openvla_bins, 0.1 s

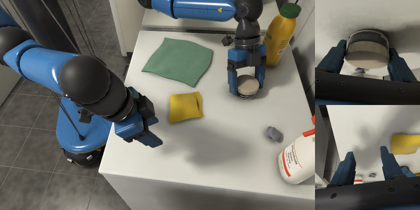R -10 62 506, 46 45 77, -17 -80 57, 48. L 275 -57 669, 17 88 44, 97 -23 10, 76. Camera 554, -5 -57 -82

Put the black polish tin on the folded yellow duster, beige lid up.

128 128 128 128 128 128 133 125 123 120 128 128 128 179
